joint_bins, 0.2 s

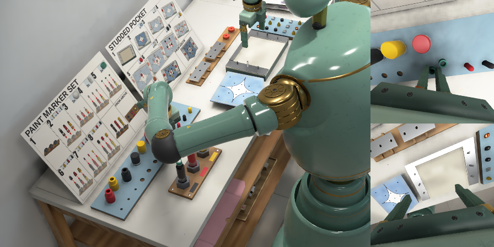R joints 102 54 -90 115 126 -110 96, 466 -242 143, 0 0 -100, 0 -100 0, 110. L joints 86 51 -90 101 107 -96 66, 504 267 26, 0 0 -100, -23 -97 0, 17. Torso joints 252. Base. Camera -441 1212 1379, 48 -54 -69, -81 -58 -11

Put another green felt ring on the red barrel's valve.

128 128 128 128 128 128 128 255 131 129 128 130 132 125 130 1 128 128 128 128
